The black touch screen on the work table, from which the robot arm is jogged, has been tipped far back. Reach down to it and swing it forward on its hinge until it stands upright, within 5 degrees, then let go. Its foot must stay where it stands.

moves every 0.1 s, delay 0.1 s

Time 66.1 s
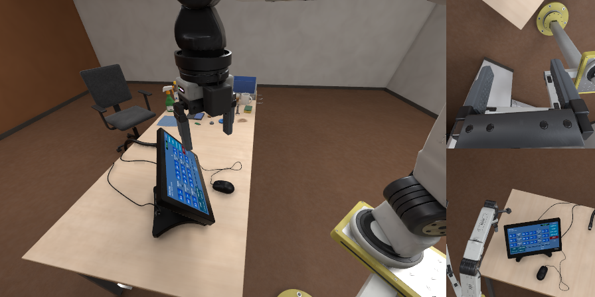C538 R492543315500600500583500556068

hold
R494504505502501500500
R484511512505502499500
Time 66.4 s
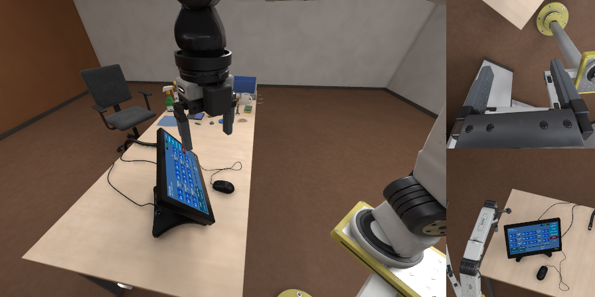C538 R492544316500600501583499556068

R474518519508503498500
R466524525510504498500
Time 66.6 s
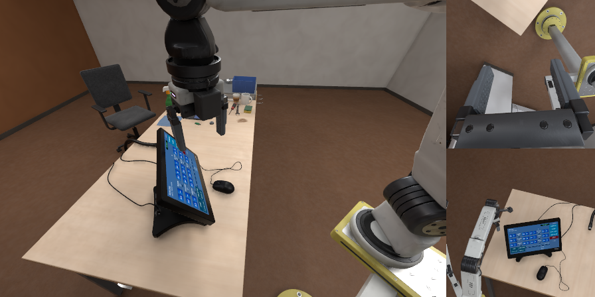C538 R488546318501600505584496554068

R462527528512505498500
R461528529512505498500
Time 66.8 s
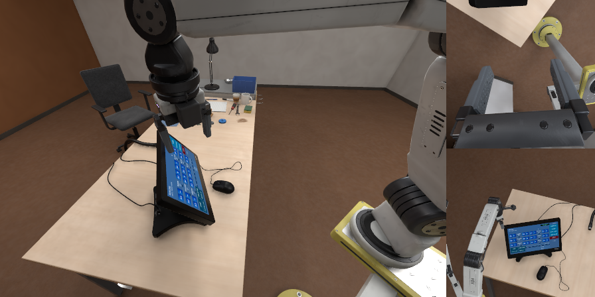C538 R478553326504599515586489550068

R462529528512505498500
R463531528512505498500
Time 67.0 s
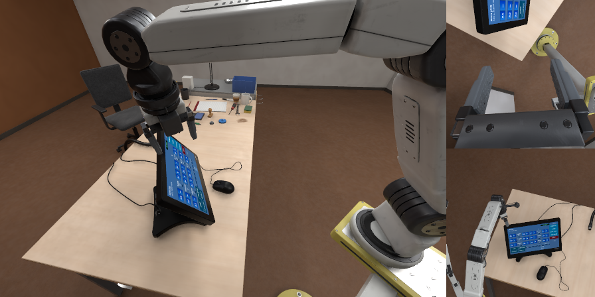C538 R470560332507597524588483545068

R464532527513504498500
R465533526513504498500
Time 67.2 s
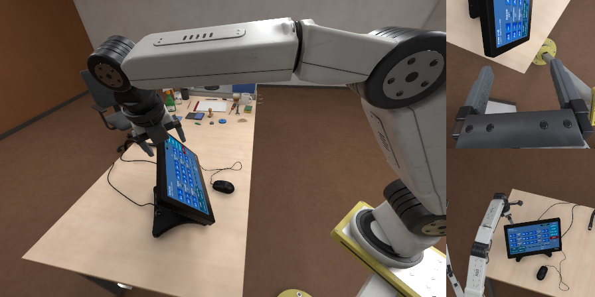C538 R462566338510594532589477540068

R467536525512505498500
R470539523512505498500
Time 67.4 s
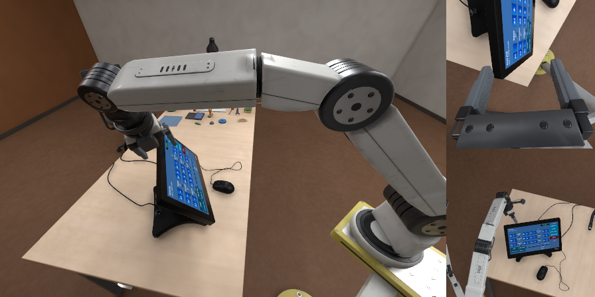C538 R455574344513591540589472535068

R478538518511504498500
R487533510509503498500
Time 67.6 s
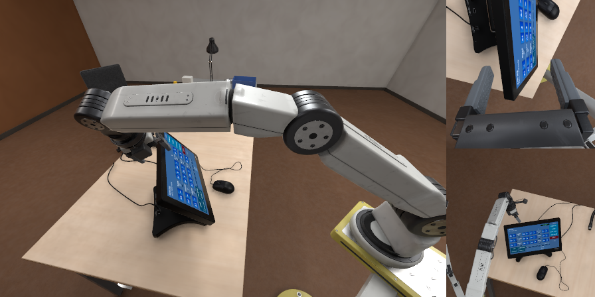C538 R450582348516587547590467529068

R493521505506502499500
hold
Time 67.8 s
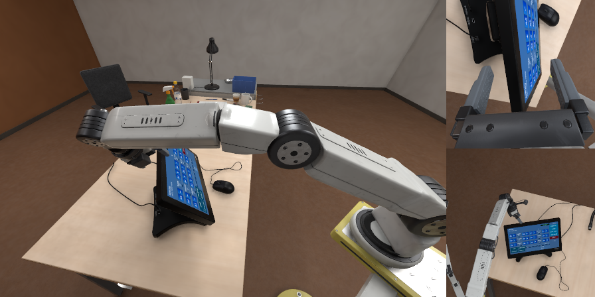C538 R449588350518584551590465526068

R500501500
hold
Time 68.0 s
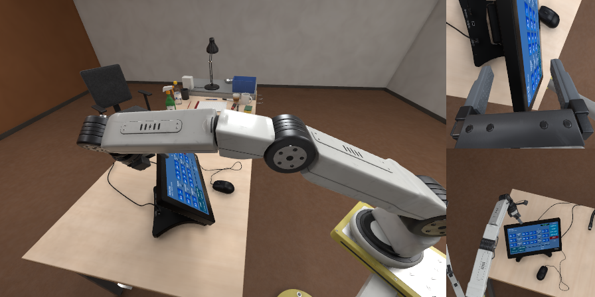C538 R448588350518584552590465526068

hold
R500502499500500499500
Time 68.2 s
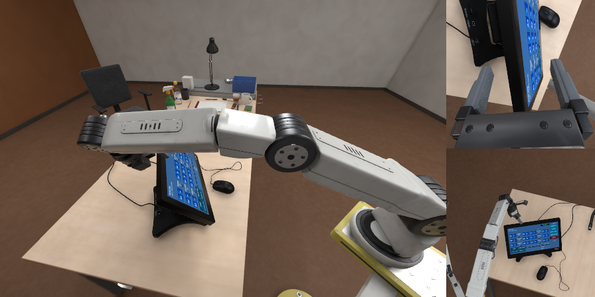C538 R449588350518584551590465526068

R501509495503499494500
R501518492507498489500
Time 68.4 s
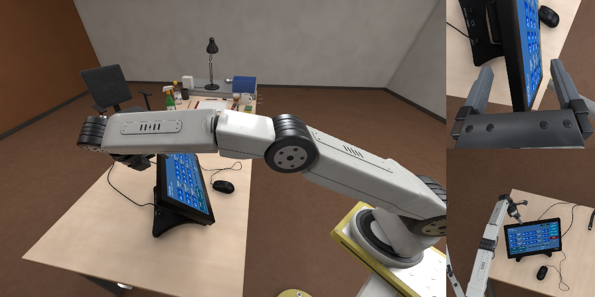C538 R449589349519583552589464526068

R503526495510497486500
R504529500510497487493
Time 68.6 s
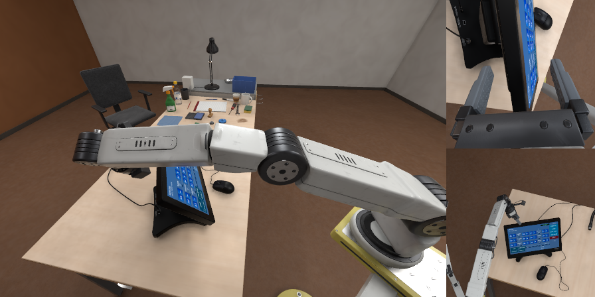C538 R449595347527576559584451525068

R505524501507498492500
R505515502504499496460
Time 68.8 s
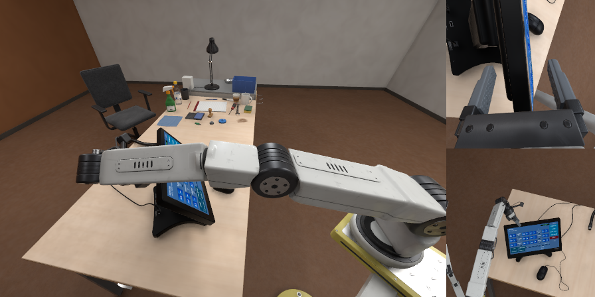C538 R450600348532570564579444523061

R504507501501499499460
R502503500500500500460
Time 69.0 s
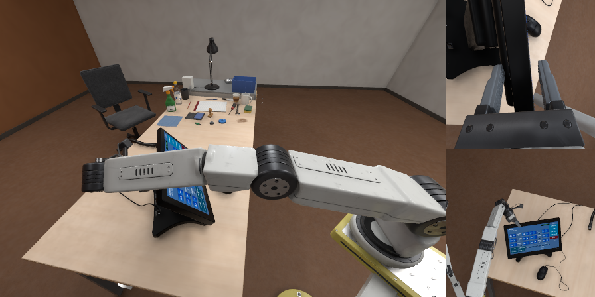C538 R451602348532569565579442523029

R501501500
hold
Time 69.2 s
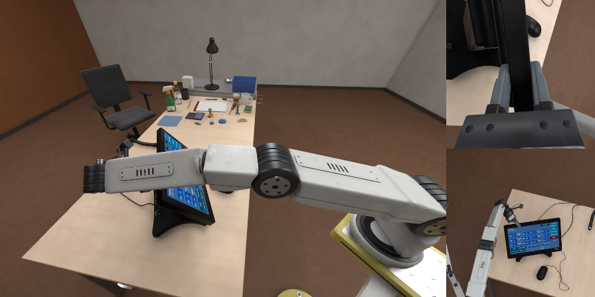C538 R451602348532569565579442522023

hold
R503503501499500502500
R506505502498500504500
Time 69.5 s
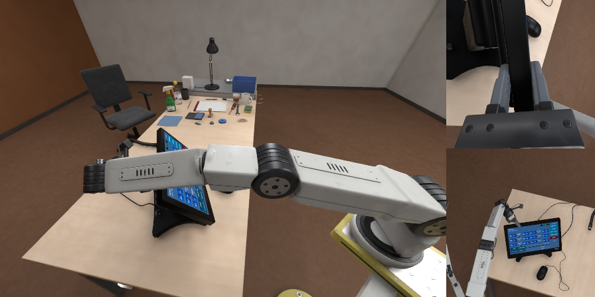C538 R451602348532569565579443523023

R510506503497500508500
R513506504496500511500
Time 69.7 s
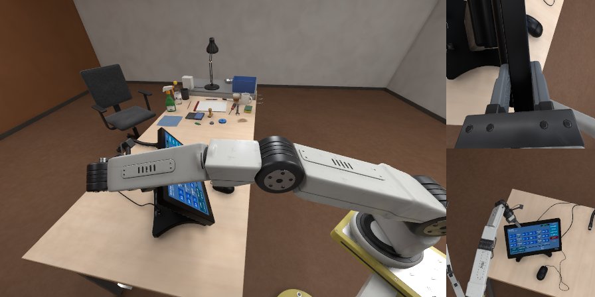C538 R453602348528571564582447523023

R516507505495500513500
R518507506494500515500
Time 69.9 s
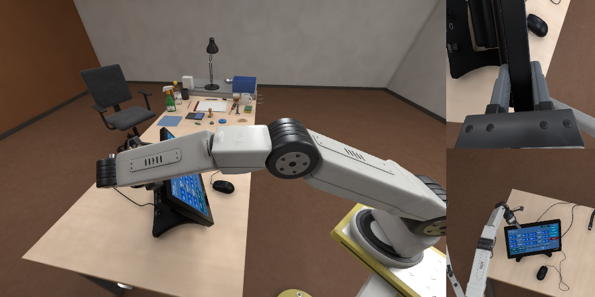C538 R455602349521575563586455525023

R520508507494500516500
R520509507494500516500
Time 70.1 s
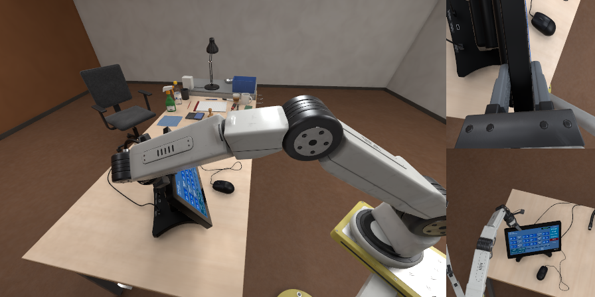C538 R458602350515578561589463526023

R520511507494500516500
R519512507494501515500
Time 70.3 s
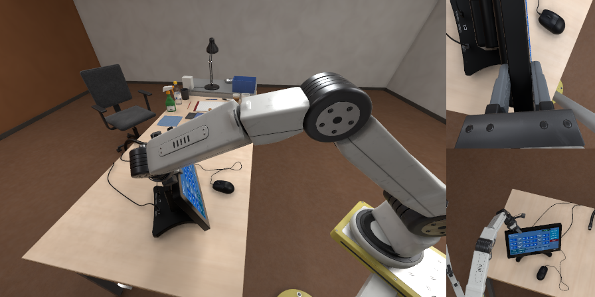C538 R463603351503582557594478527024

R518512506494501514500
R516512505494501512500
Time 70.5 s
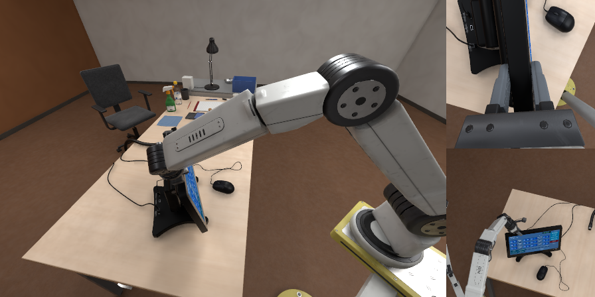C538 R466605352494583555595489528023

R512511504495500510500
R509510503496500507500
